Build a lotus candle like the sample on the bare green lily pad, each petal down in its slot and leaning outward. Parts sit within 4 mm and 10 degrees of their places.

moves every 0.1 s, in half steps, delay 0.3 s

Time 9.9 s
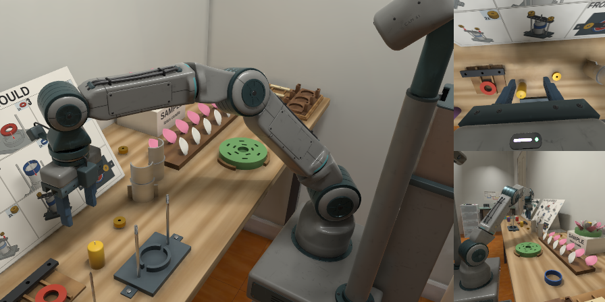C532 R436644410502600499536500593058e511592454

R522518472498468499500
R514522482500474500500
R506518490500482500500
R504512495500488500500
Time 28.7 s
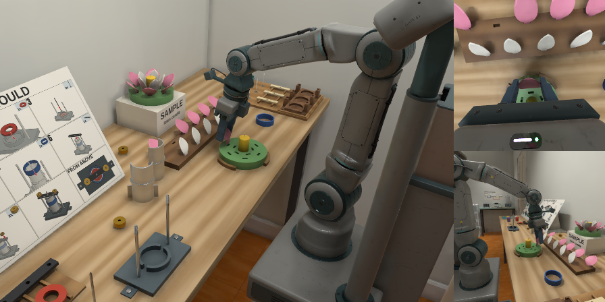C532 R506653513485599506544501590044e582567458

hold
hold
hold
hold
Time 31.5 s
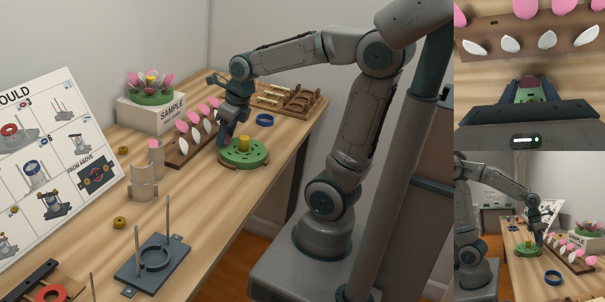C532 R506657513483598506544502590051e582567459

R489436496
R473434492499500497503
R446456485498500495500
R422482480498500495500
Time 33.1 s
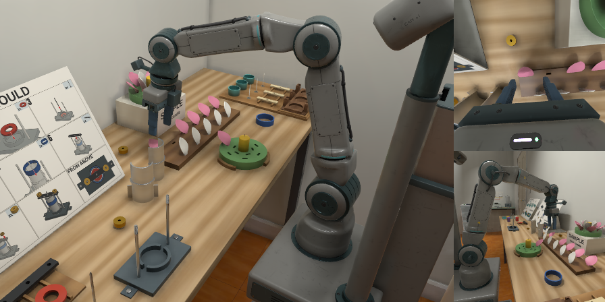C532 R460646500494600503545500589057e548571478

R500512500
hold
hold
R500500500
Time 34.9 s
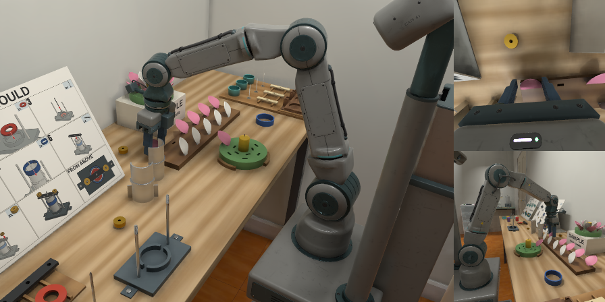C532 R459659500493600503545500590051e545573480

hold
hold
R501498503500500500496
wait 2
R502500501500500500496
hold
R501500498500500500496
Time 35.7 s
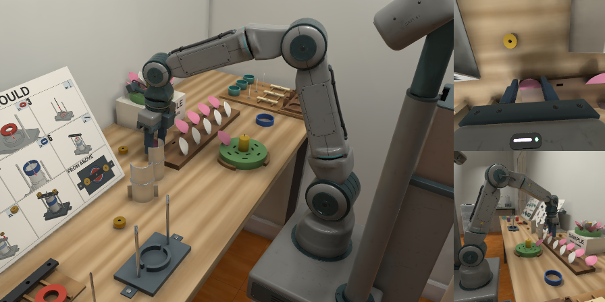C532 R459659500493600503545501590047e545573480

hold
hold
hold
hold
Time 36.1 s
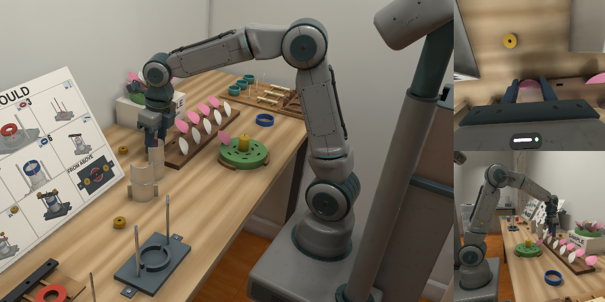C532 R459659500493600503545500590044e545572479

R500494500
R500486500
R500472500
R500462500
R500448500
R503438499500498500500
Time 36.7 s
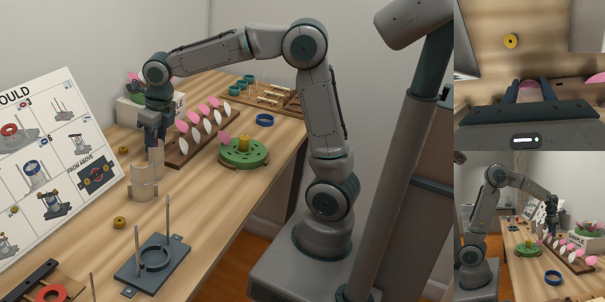C532 R459657500494600503545500590044e546572479

R507434498500488500500
R513440499499476502500
R530456499501466503500
R551476501501464503500
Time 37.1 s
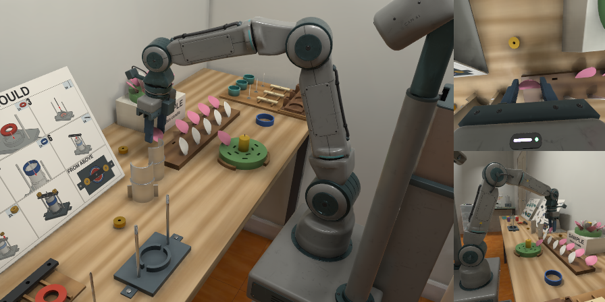C532 R459646500493600503543500590044e549571477

R565490499501462503500
R568498501500464504500
R569502499500464504500
R567502498500462504500
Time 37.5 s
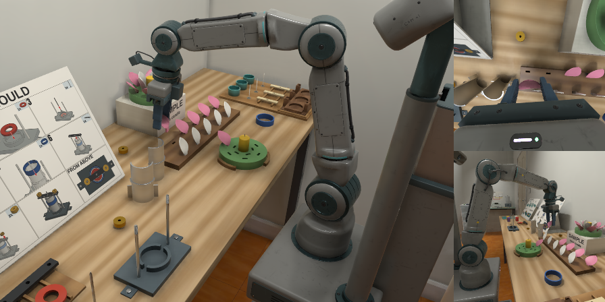C532 R467638499491600501521501598044e559568473

R568502496499462502500
R568500496499464502500
R567498498499464502500
R569498499499462502500
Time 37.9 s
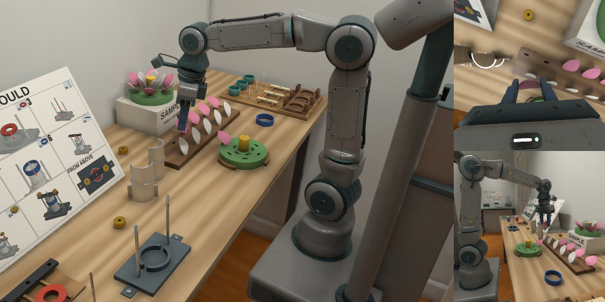C532 R480638499487599499494500600044e571567465

R570500497499462504500
R570502497499462504500
R561514498499464502500
R548528497499468502500
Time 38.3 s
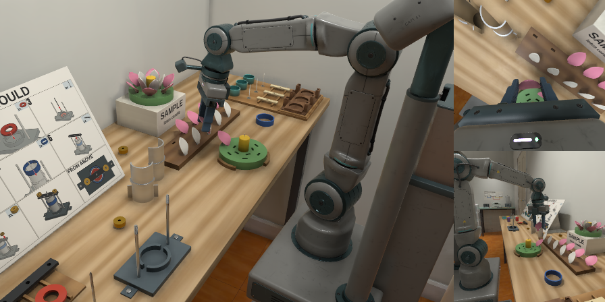C532 R494638499486599495468501595044e581567458

R528544500499480502500
R512552502500490500500
R501552503
R500542500
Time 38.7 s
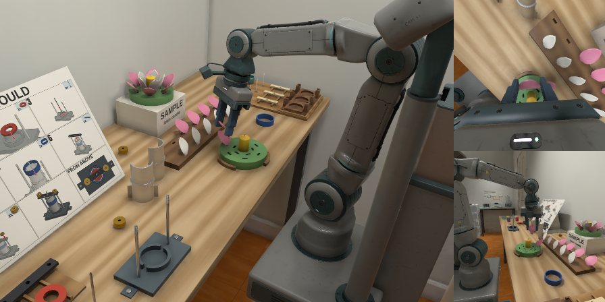C532 R506642498485598491447500585044e587568454

R501528498
R498518499
R498508499
hold
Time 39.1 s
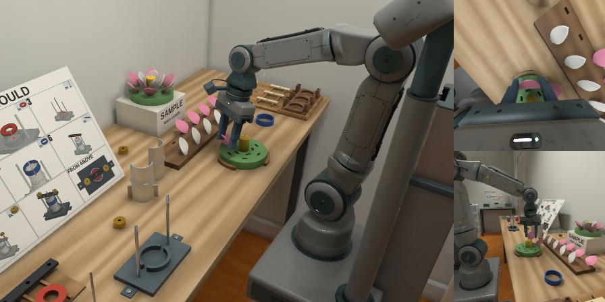C532 R506652498486599490445500583044e585567456

hold
hold
hold
hold
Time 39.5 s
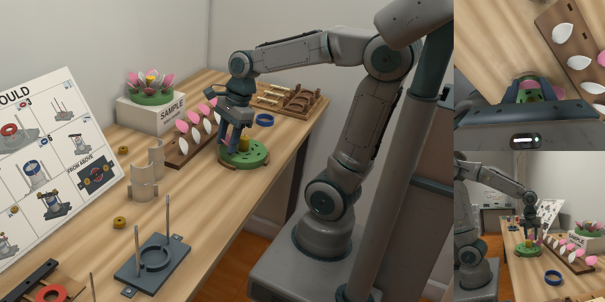C532 R506653498486599490445500583044e585567456

R500502500501502496500
hold
R498500499500502496500
hold
R500500500501500498500
R500500500
hold
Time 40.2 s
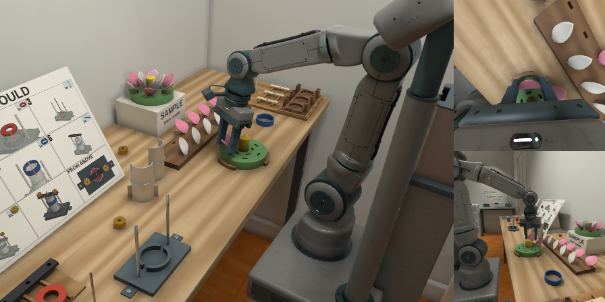C532 R506654498488599491446502584044e584567457

hold
hold
R500502500
hold
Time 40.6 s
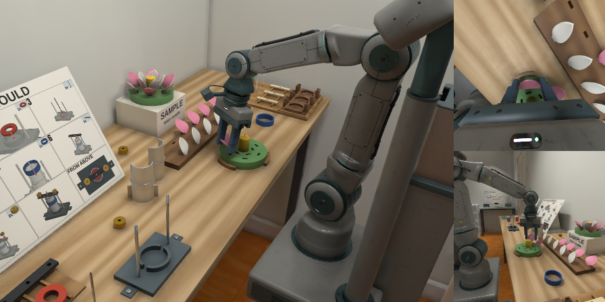C532 R506654498489599491446501584044e584567457

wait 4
R501498498
hold
R501498498
hold
hold
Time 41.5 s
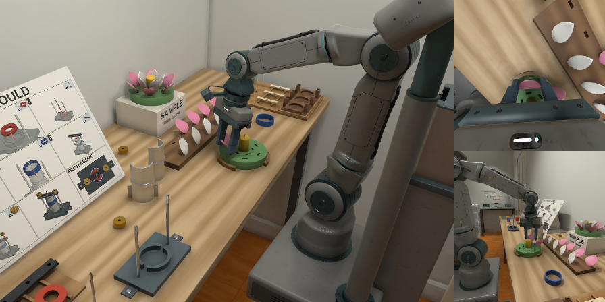C532 R506654498489599491446501584044e584567457

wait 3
R500502500
R500504500
R500506500
R499506502
R499506502
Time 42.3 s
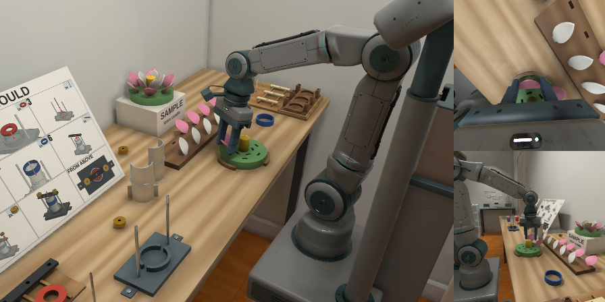C532 R506654498489599491446501584044e584567457

R500508500
R503508499
R501506498
R500504500
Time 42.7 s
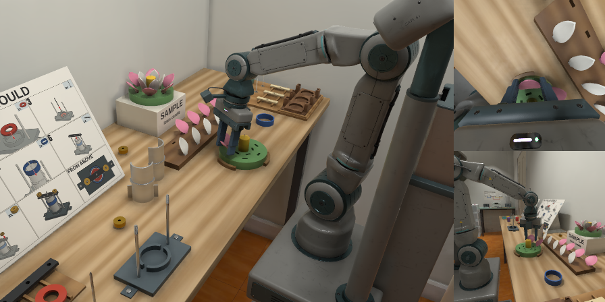C532 R506655498489599491446501584044e583567457

hold
hold
hold
R500500500500500500514
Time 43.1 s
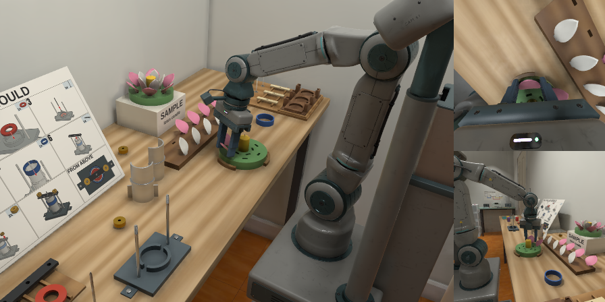C532 R506656498489599491446501584044e583567457

R500500500500500500507
hold
hold
hold
hold
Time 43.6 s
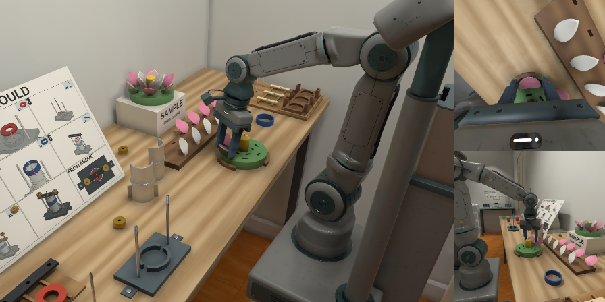C532 R506656498489599491446501584051e583567457

R500492500
R500482500
R501466498
R501456498
R500450500500506500500
R496450505501514498500
R486458514501526498500
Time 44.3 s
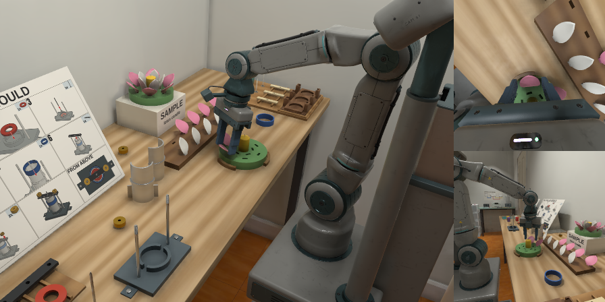C532 R506652497489599491446501584051e585567456

R475470525501534498500
R468486533501538498500
R464494537501540496503
R461500539501540496500
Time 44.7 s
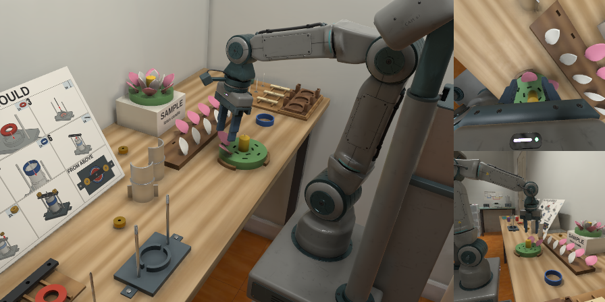C532 R504642499488599493457501590051e584567456

R462502541501540498500
R464502537501538498500
R465500536501538498500
R465500536501540498500
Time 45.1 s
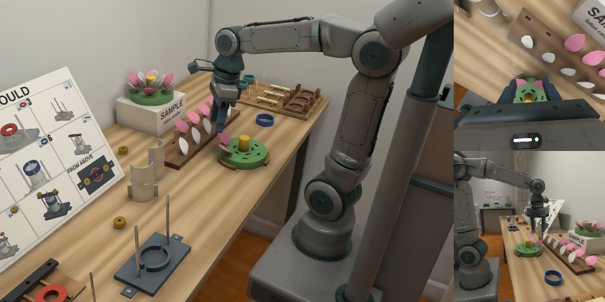C532 R497641507490599497484501599054e576567462

R464500537501540498500
R464500537501540498500
R465500536499538497503
R465500536499538497500
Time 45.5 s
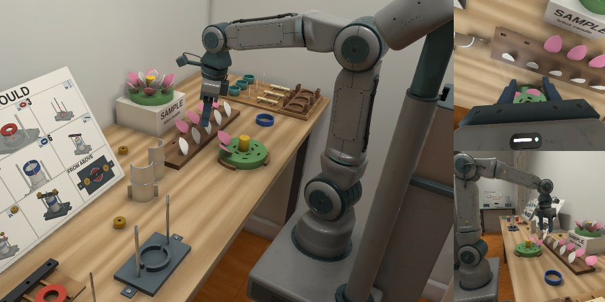C532 R490641514491600500512501599054e569567468

R461502539501534498500
R451512548501520498500
R444526549500508500500
R460550536
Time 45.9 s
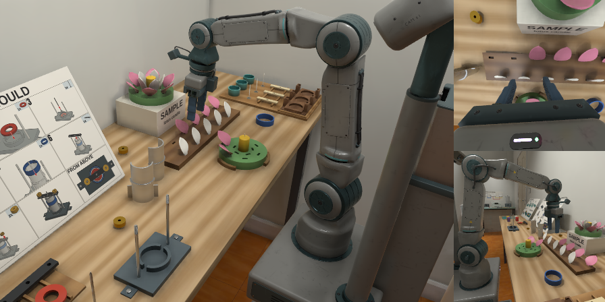C532 R483641522493600502539501592057e561568476

R483564515
R499562502
R502550501
R503530499
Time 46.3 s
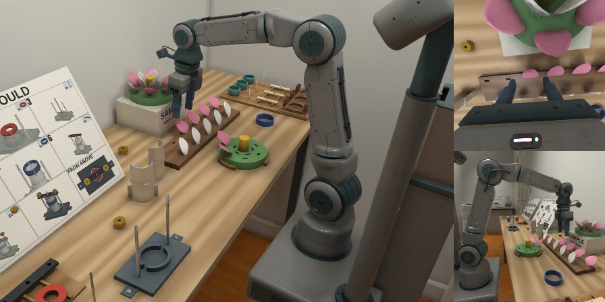C532 R474648530494600502545501589057e552571483

R503518499
R501510498
R500506500
R500504500
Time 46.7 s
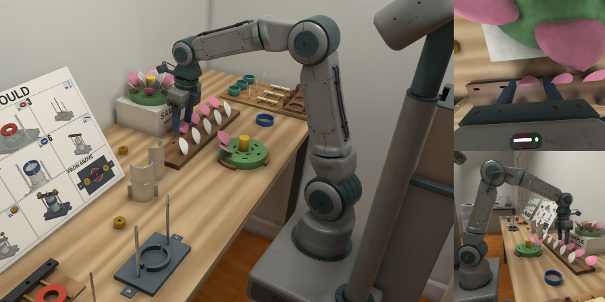C532 R474657530494600502545501589057e551572484

hold
hold
hold
hold
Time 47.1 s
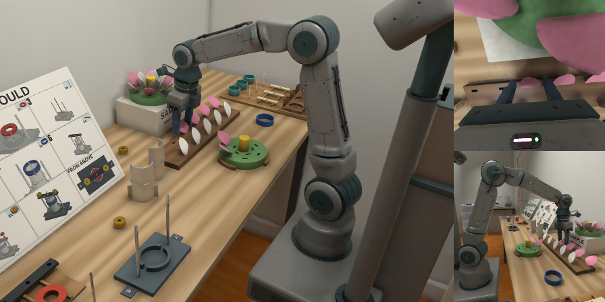C532 R475659530494600503545501589057e550572485

hold
R500500500500500500496
hold
R500500500500500500496
hold
R500500500500500500496
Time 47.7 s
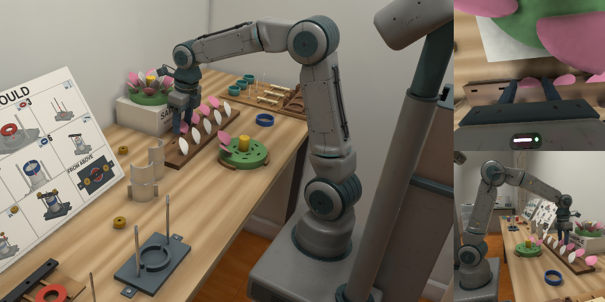C532 R475658530494600503545501589053e550572485

hold
R500500500500500500496
hold
R500500500500500500496
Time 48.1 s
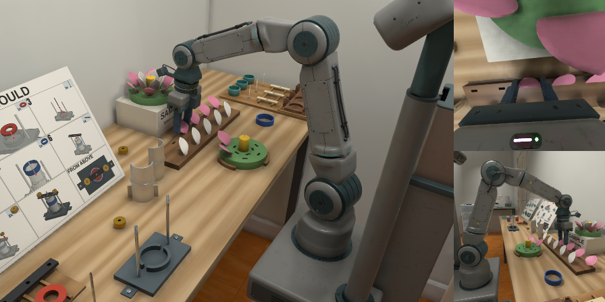C532 R475659530494600503545501589044e550572485

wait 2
R499494502
R499484502
R499470502
R497458501
R497446501
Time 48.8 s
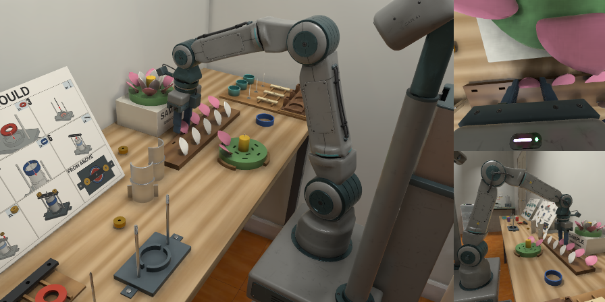C532 R474657530494600502545501589044e551572484

R501436498
R518432488
R533438476500498500500
R543460467500490500500
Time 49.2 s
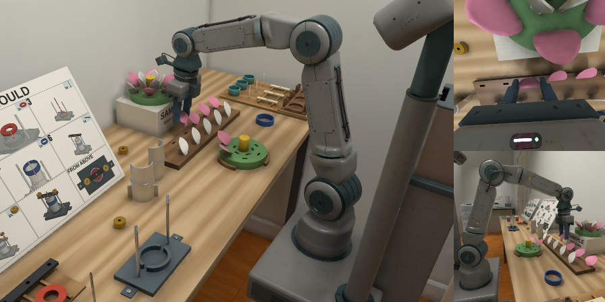C532 R474647530493600503545501589044e552571483

R544484464500480500500
R539500466500472500500
R533500470500464500500
R528500477500460500500
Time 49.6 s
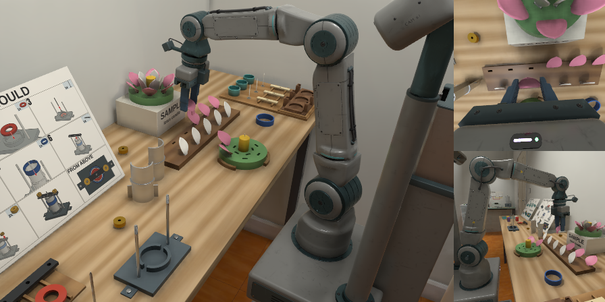C532 R482638524493600502538500592043e561568476

R528500477499460502500
R528500477499462502500
R528500477499462502500
R527498476499460502500
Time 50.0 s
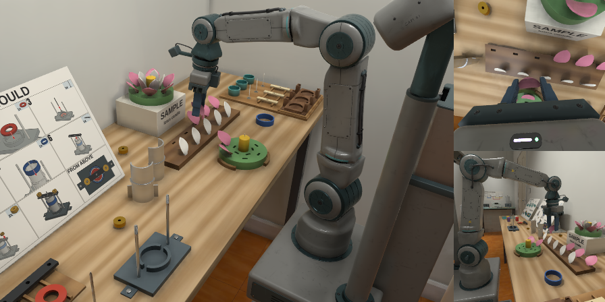C532 R488638519492600500512501599043e567567470

R527498476499460502500
R527498476500460500500
R527500476500462500500
R527500476499462502500
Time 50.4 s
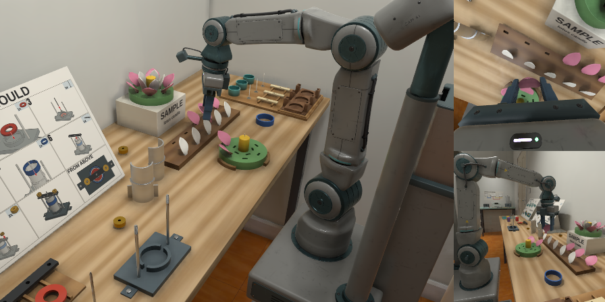C532 R493638514490600498484501599043e572567466

R528500477499460502500
R528500477499460502500
R527500476499460502500
R527500476499462502500
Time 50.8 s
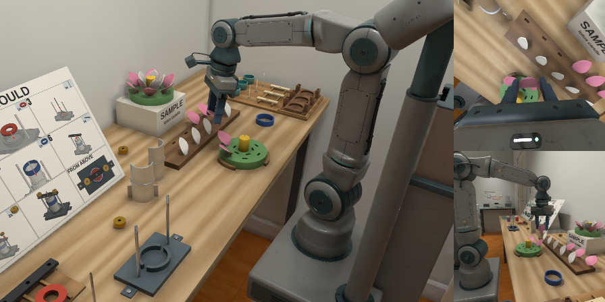C532 R498638509490599495457500590043e577567461

R526500478498462499500e516502481
R528500479498460499500
R528500477497460501500
R529500475499460502500
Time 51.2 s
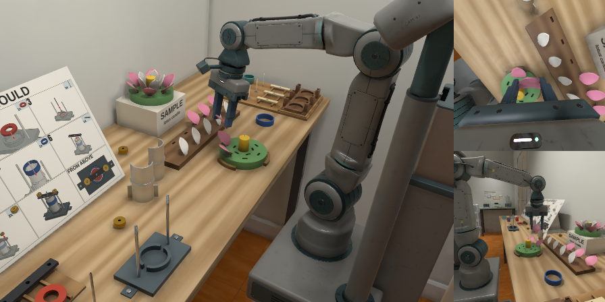C532 R504638504491599492434500575043e581567458

R529498475499462502500
R528500477498462499500
R528500477498460499500
R528502477498460499500
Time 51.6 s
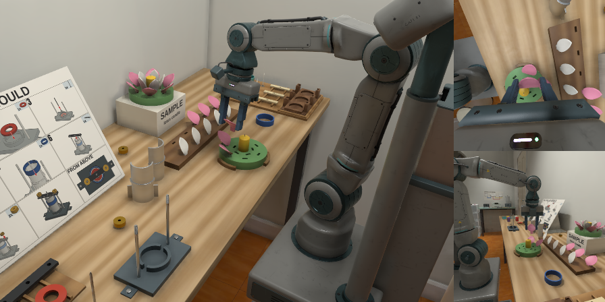C532 R509638499493599489415500553043e586568454

R528500477497460501500
R527504480497462501500
R524512482498462499500
R518520486498462499500
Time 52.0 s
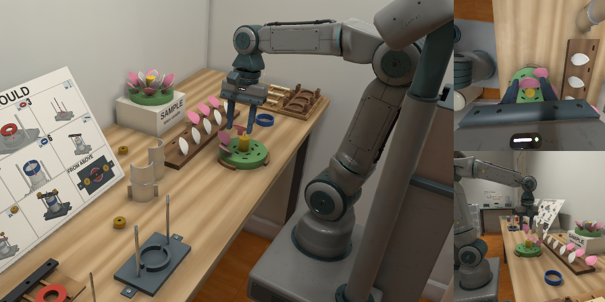C532 R515638494496599486404500527043e590569452

R512528492498464499500
R506538496498474499500
R501544498500484500500
R501544498
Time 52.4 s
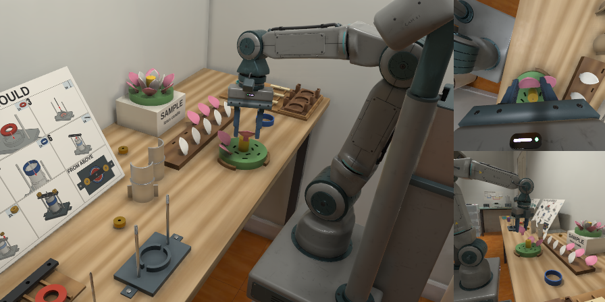C532 R519642491501599484400501501043e592569453

R500542500
R500530500
R500516500
R500506500
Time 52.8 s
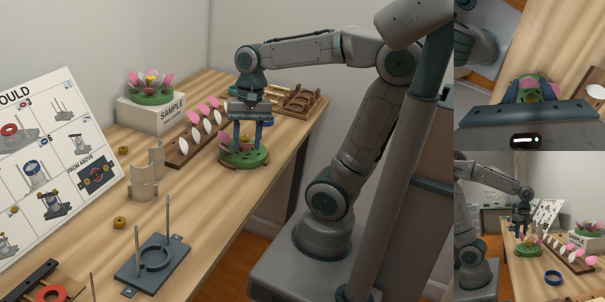C532 R519651490502599484400501494043e590568455

R500504500
hold
hold
R499500502
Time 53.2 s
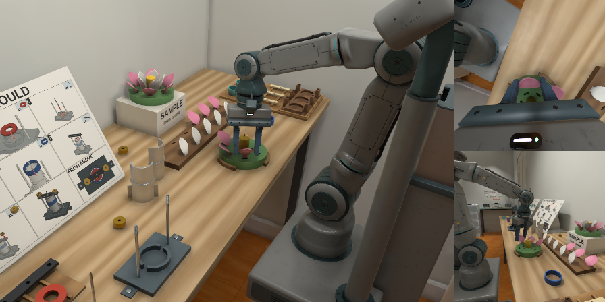C532 R519653490502599484400501494044e590568455

hold
hold
hold
hold
hold
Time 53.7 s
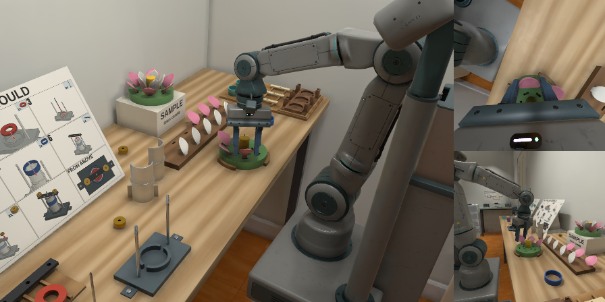C532 R519653490502599484400501494043e590568455

hold
R502500501496500499500
R501498503493500495500
R501498503
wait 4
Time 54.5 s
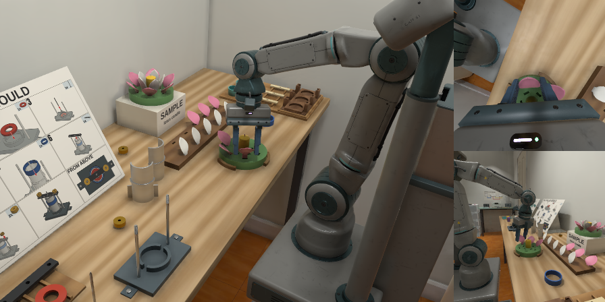C532 R519653491504598481400503494043e588568456

R500502500
hold
R500504500
R500504500
R500506500
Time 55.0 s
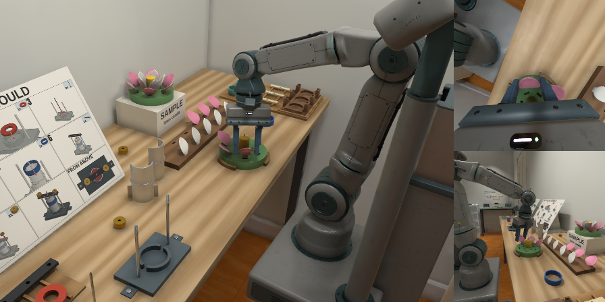C532 R519653491504598481400503494043e588568456

R500508500
R500508500
R500506500
R500504500
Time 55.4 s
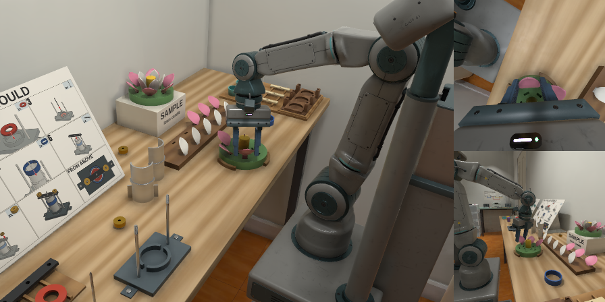C532 R519654491504598481400503494043e588568457

R500504500
hold
hold
hold
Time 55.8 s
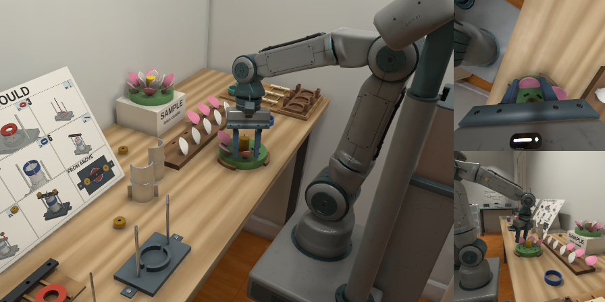C532 R519656491504598481400503494043e587568457

R500500500500500500515
R500500500500500500507
hold
hold
hold
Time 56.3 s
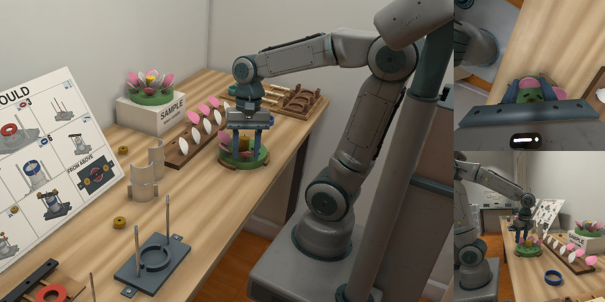C532 R519656491504598481400503494058e587568457

hold
R500492500
R500484500
R499470502
R499458502
R499452502500506500500
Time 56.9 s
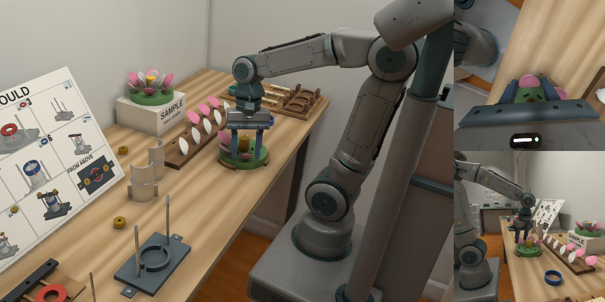C532 R519655490504598481400503494050e588568457

R497454501501514498500
R493462508501524498500
R485470516502532501500
R482482523502538501500
